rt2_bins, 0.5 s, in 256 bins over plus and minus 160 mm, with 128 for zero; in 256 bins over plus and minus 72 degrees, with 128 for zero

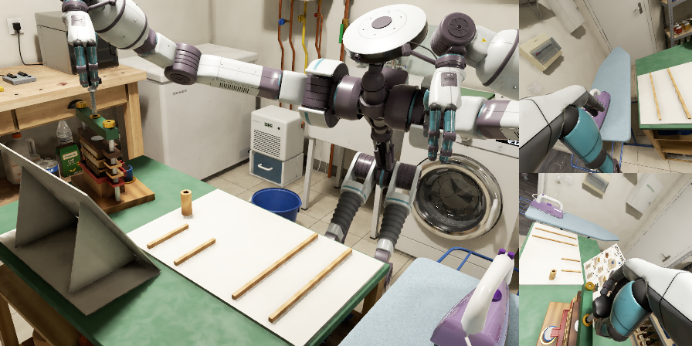R 742 -609 355, 0 0 -100, 71 70 0, 45, tips 21 26 153, 34 91 155, 9 91 154. L 514 252 286, 0 0 -100, -94 -34 0, 119, tips 21 14 152, 30 -130 154, 6 -130 154. Camera 1583 394 684, -78 -44 -44, -50 87 3

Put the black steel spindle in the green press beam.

0 128 129 119 128 128 128 191 128 128 128 128 128 128 128 128 128 128 128 128 128 128 128 0 128 128 128 128 128 128 128 128 128
